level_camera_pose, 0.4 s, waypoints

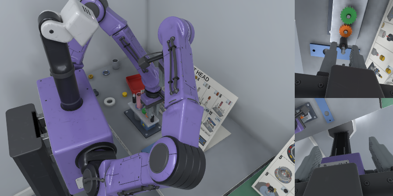R 74 570 611, 0 100 0, 41 0 -91, 94. L 23 886 814, 0 100 0, 84 0 55, 28. Base. Camera 1014, 0 70 72, 100 0 0
R518643403500600500541500409094 L506722453500600500584500555028 B500500500

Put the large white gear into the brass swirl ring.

L506706453500600500584500555028
